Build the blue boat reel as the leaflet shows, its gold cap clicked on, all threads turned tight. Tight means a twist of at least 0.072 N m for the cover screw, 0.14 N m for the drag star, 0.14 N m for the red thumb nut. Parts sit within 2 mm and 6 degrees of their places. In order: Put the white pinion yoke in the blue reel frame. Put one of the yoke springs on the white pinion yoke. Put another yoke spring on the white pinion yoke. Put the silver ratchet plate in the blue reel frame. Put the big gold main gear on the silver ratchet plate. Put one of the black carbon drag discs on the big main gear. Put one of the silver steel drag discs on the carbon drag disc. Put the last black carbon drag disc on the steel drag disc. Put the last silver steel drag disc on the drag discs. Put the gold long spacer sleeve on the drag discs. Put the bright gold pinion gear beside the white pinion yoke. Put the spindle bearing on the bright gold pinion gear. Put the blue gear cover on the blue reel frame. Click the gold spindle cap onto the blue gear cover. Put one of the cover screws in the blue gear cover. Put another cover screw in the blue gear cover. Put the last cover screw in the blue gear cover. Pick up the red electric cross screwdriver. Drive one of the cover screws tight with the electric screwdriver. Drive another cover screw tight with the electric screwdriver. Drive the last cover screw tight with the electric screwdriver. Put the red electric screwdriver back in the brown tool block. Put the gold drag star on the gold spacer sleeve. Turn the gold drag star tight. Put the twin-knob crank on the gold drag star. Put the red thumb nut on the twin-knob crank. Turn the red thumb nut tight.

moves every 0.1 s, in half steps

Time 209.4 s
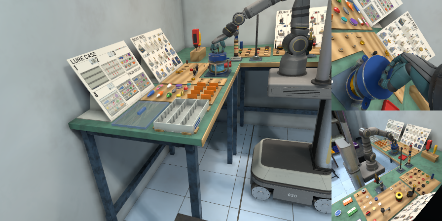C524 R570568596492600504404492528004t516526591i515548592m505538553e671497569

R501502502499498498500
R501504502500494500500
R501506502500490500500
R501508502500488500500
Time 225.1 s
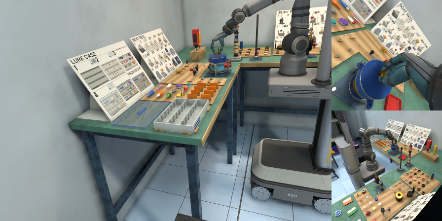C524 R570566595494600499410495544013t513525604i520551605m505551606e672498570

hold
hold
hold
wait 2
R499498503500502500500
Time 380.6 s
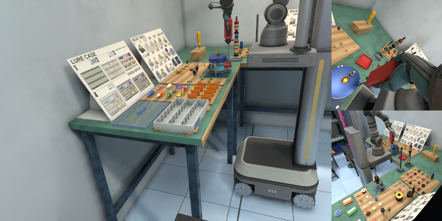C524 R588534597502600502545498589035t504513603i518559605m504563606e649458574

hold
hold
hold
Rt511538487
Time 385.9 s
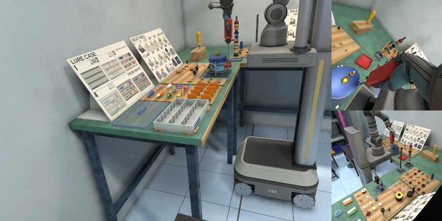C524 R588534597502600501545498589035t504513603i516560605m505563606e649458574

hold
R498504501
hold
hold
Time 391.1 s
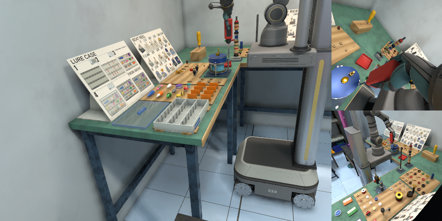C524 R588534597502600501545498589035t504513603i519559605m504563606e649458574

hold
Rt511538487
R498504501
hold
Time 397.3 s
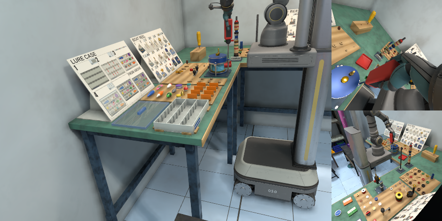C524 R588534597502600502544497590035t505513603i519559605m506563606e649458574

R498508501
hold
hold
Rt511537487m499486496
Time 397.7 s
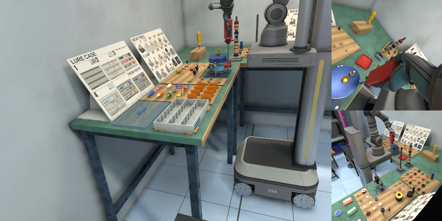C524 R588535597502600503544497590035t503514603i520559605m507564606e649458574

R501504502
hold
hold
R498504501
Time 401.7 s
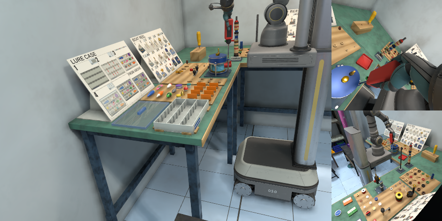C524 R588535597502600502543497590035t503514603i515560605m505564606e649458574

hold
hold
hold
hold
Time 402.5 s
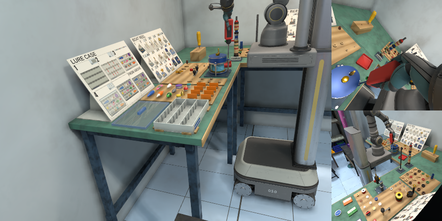C524 R588535597502600502544497590035t502514603i515560605m505564606e649458574

Rt511537488
hold
Rt514537488m499484495
hold
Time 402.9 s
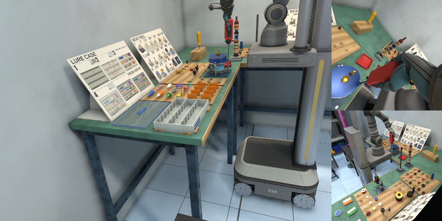C524 R588535597502600502544497590035t502514603i515560605m505564606e648458574

hold
R499500503
R498476508
R494450519
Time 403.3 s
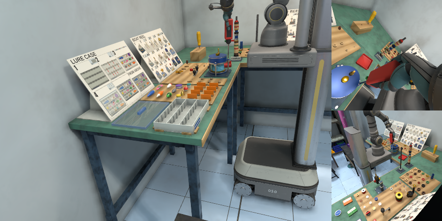C524 R588535597502600502544497590036t505513603i515560605m504563606e649458574

R483424550
R476414582t506538487
R466424613
R459440632500502500500
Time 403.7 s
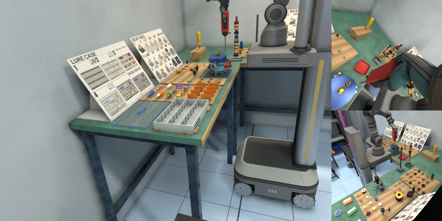C524 R585523607502600501544498590036t507513604i515560605m504562606e650458574

R456460641t505538487
R455476647
R454492650t504538487m500486495
R454504650
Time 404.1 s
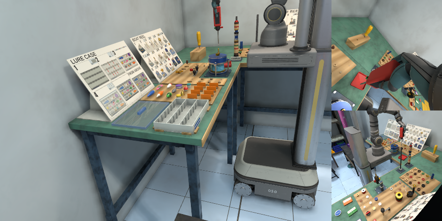C524 R578518628502600501545498589036t504513603i515560605m504563606e640458579

R454518650
R456528649501502502500
R457536646
R456538644
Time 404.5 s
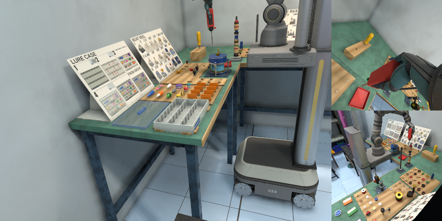C524 R571522651502600501546498589035t501514603i515560605m504563606e628461589

R456540644
R454540643
R454540643
R453540641503500501500
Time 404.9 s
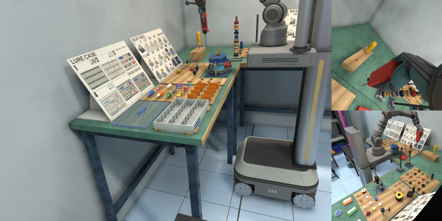C524 R565528673502600501546498589035t500514602i515560605m504563606e615469601

R453538641503502501500
R453538634
R461536614
R472534587501500502500
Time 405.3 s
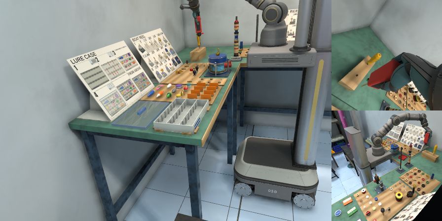C524 R558534694503600501547498588035t500514602i515560605m504563606e604487615

R483524553
R491514526
hold
hold
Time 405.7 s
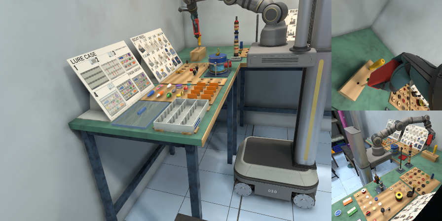C524 R556537701502600501547498588035t500514602i515560605m504563606e601497620

hold
hold
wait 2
R501496497
R502496496
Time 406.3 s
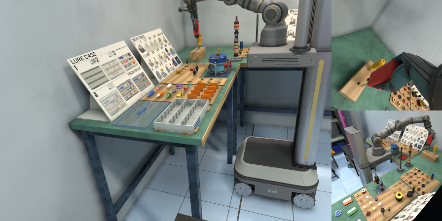C524 R555537701502600502547498588035t500514602i515560605m504563606e601497620

hold
hold
hold
hold
R500496500501492502500
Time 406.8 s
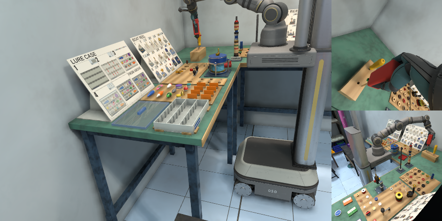C524 R556537700502600502547498588035t500514602i515560605m504563606e601496620

R498496501502486503500
R498494501502480503500
R498494501502476506500
R497494499502476506500
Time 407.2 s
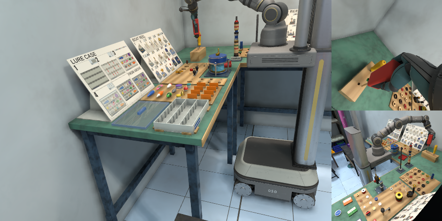C524 R555537701500600503539497592035t499514602i515560605m504563606e603491619

R497494499502476506500
R498494501503476505500
R498492501503478505500
R498494501502482503500t512536489
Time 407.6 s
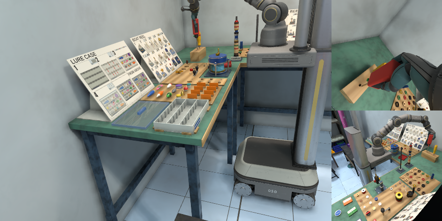C524 R554536701497600504527497596035t499514602i515560605m504563606e607486617

hold
hold
hold
hold
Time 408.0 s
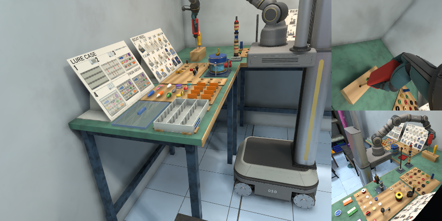C524 R554536701496600504522497597035t501514603i515560605m504563606e608484617

R501500497
R501504497499500498500
R501510497
R501514497
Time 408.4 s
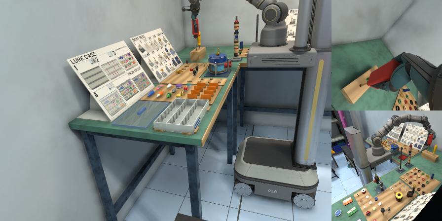C524 R554537701496600504522497597035t501514603i515560605m504563606e608484617

R500516500
R500516500
hold
Rt509537488m500485495
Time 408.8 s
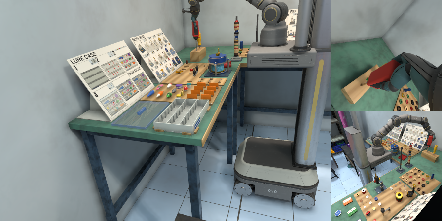C524 R554540701496600504522497597035t501514603i515560605m504563606e608485617

hold
hold
R500506500500506500500
R500514500500514500500
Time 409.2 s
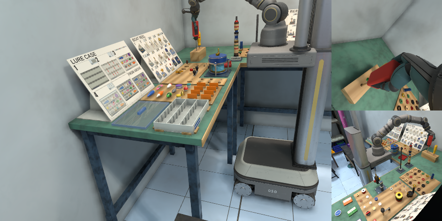C524 R554540701496600504523497597035t500514603i515560605m505563606e607485617

R500524500500522500500
R500528500500526500500
R502532499499530498500
R503534501499532498500
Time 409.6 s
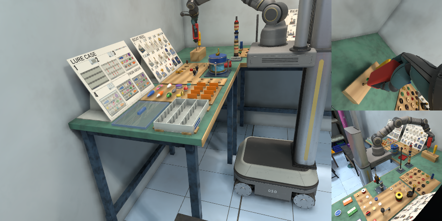C524 R554545701497600504537497593035t500514603i515560605m505563606e604489618

R503534501499532498500
R502534499500530500500
R500530500500528500500
R500526500500524500500
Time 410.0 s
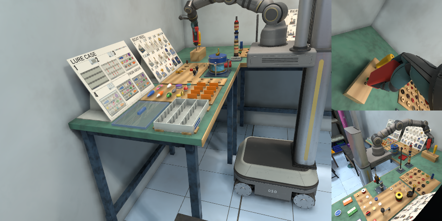C524 R555551701498600505551497586035t500514603i515560605m505563606e600496619

R500522500
R502520499500508500500t507528494i502482495m500488497
Rt502510499i501494499m500496499
R502508499t500499500i499501500m500501500
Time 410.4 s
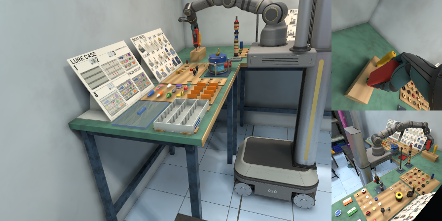C524 R555554701498600505556497583036t500513603i517560605m505564606e599501620

Rt500499500i499502500
Rt500499500i499502500m500502500
Rt500498500i499502500m500502500
Rt502495500i499505500m500505500
Rt508490501i501512500m499510500
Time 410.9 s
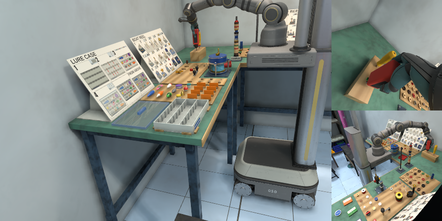C524 R555554701498600505556497583045t501509603i515565605m505568606e599501620

Rt510490501i501513500m499511499
Rt509494501m499507499
Rt506498501i502505500
hold
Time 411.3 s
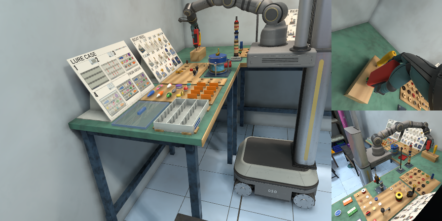C524 R555554701498600505556497583063t511501604i517577606m504577605e599501620

hold
Rt501501500
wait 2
R500476500500494500500
R500452500497486499500
R501430502497478499500
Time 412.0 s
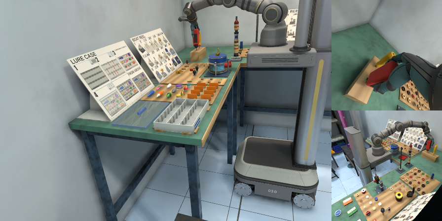C524 R555552701498600505554497584062t512502604i518577606m504577605e599499620

R501420502496472501500
R501420502496472501500
R501426502497476499500
R500448500
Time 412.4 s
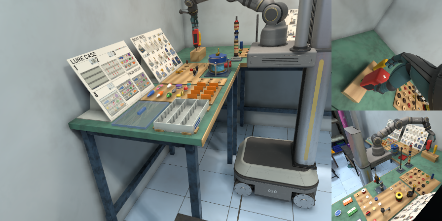C524 R554540701498600502541499591062t512502604i518577606m504577605e603493619

R500470500
hold
hold
hold
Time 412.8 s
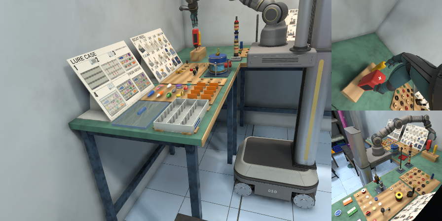C524 R554536701498600502538499592062t512502604i518577606m504577605e603492619

hold
B499500500
B490500500
B475501500
B460501500
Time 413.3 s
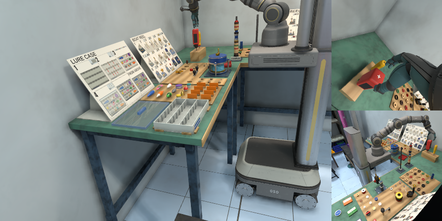C524 R557537700499600502538499592062t512502604i518577606m504577605e607492617

B453501500
B456501500
B468501500
B485501500
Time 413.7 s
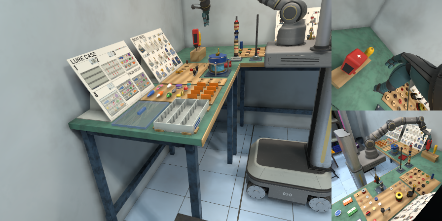C524 R575535692498600502538499592062t512502604i518577606m504577605e623492610

hold
hold
hold
hold
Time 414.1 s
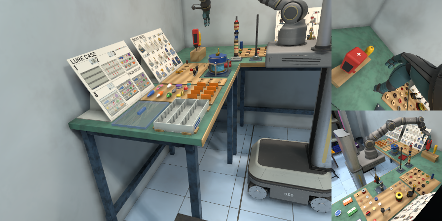C524 R574536692498600502538499592062t512502604i518577606m504577605e624492609

hold
R500500500
hold
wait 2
R485512479500494500500
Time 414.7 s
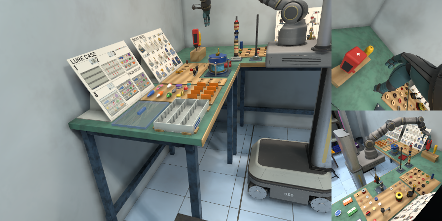C524 R575536691498600502538499592062t512502604i518577606m504577605e624491609

R467528455500488500500
R446546425500480500500
R432558408500474500500
R425566397500468500500
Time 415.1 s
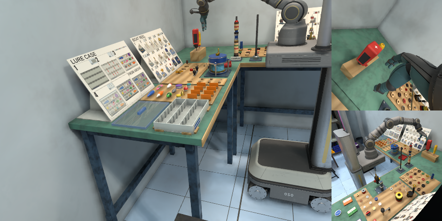C524 R566543681498600502528498596062t512502604i518577606m504577605e622487604

R421570392500464500500
R419570388498464501500
R419572388498464501500
R416572388498464501500
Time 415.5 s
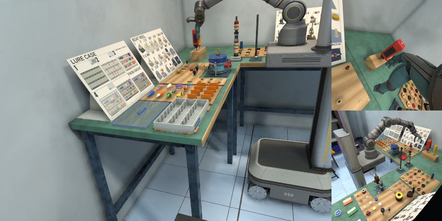C524 R553554664498600502509499600062t512502604i518577606m504577605e619486597

R417574389500464500500
R417574389500464500500
R420572390500464500500
R420572390498462501500e466534472
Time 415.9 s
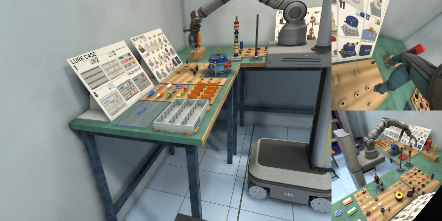C524 R540565647498600501490498600062t512502604i518577606m504577605e614489592

R420570390498462501500e465540473
R420570390498464501500e465548473
R420570390500464500500
R419570388500464500500
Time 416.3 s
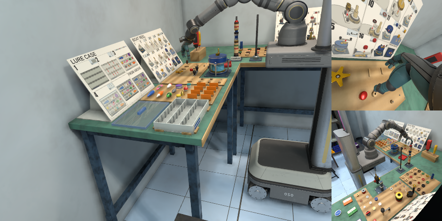C524 R527576630498600500471499596062t512502604i518577606m504577605e608496587

R422568396501464502500
R435566411499470503500
R453562435499478503500
R473544460
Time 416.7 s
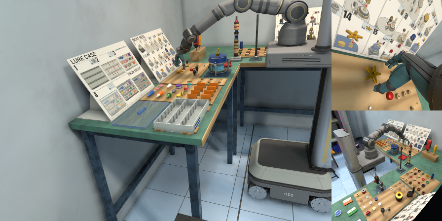C524 R516587616497600500456499590062t512502604i518577606m504577605e603507583

hold
hold
hold
R500500500500500500500
hold
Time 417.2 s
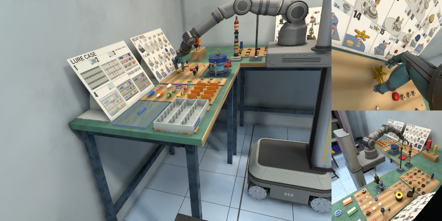C524 R515589615497600500455499589062t512502604i518577606m504577605e602510581

hold
R501498502
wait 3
R501498504
hold
hold
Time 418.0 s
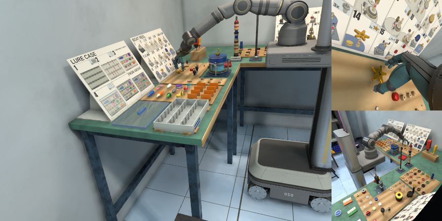C524 R515589615497600500455499589062t512502604i518577606m504577605e602510582

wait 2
Rt501499500m500499500
Rt501497500i499504500m500490499
Rt500492500i497508500m500473486
Rt500489499i496511498m501462467
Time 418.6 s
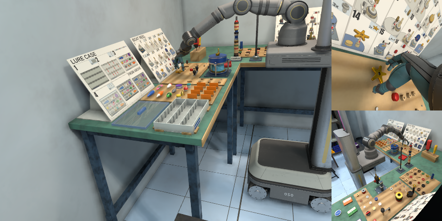C524 R515589615497600500455499589061t513497604i516583606m504559599e602510582

Rt500490499i496508498m501471461
Rm501486471
hold
Rm501499495
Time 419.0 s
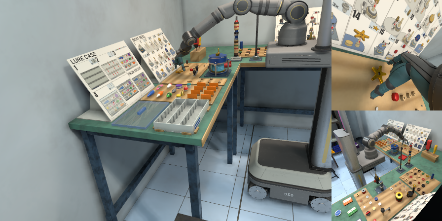C524 R515589615497600500455499589060t513490603i513587605m505537564e602510582

hold
R501506502500498500500t500505501i500494501
R502518503500496500500t500511501i500488501
R503524505t500515501i500488500
Rt500513500
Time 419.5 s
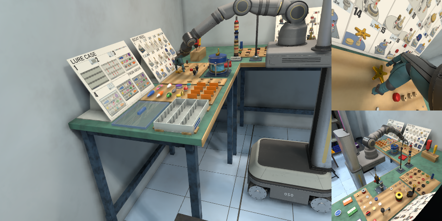C524 R515591615497600500454499589045t513499605i513576606m506537562e602511582

Rt500512500i500493499
Rt500505500i500496500
Rt501516499i501483499m500500498
Rt500503500i500496500m499500500
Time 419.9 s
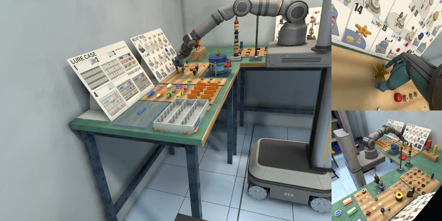C524 R515592615497600500454499589029t513510605i513568605m506537562e602511582

Rt501512499i501488499m500500499
Rt499497500i499505500m500500501
Rt499500500i499498500
Rt499502500i499497500
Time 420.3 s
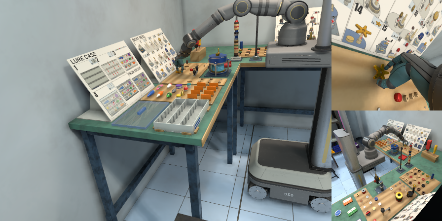C524 R516592615497600500454499589022t513516604i513563605m505537562e602511582

Ri500496500
Ri500496500
Rt500504500i500496500
Rt500504500
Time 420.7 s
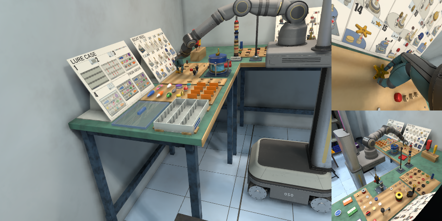C524 R515592615497600500454499589014t513520604i513557605m505537562e602511582

Ri500496500
Rt500499500i500499500
Rt500503499i500496499
Rt501505499i501495499m500500497
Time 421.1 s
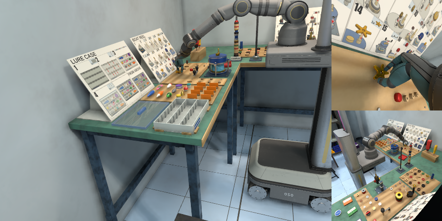C524 R515592615497600500454499589013t513521604i513556605m505537562e602511582

hold
Rt501506499i501495499
Rt500505499m500500497
Rt500506499i500494499
Rm500500497
